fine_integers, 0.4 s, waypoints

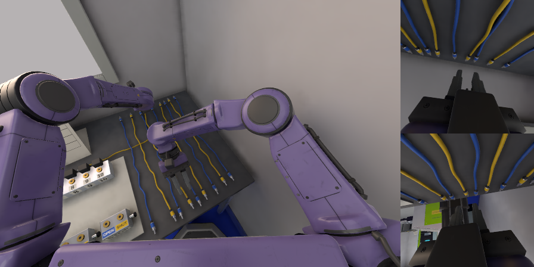R 291 52 934, -63 -33 -70, 46 -89 0, 25. L 717 281 946, 60 34 -72, -49 87 1, 25. Base. Camera 124 -2 1487, 60 -2 -80, -3 -100 0
29137,5160,93425,26644,6447,-11151,2510,71724,28133,94568,-5973,23156,2489,2537,0,0,0

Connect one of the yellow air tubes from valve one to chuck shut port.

29216,5152,90904,26703,6444,-11058,2510,71924,28226,90884,-5838,23021,2367,2537,1,0,-5
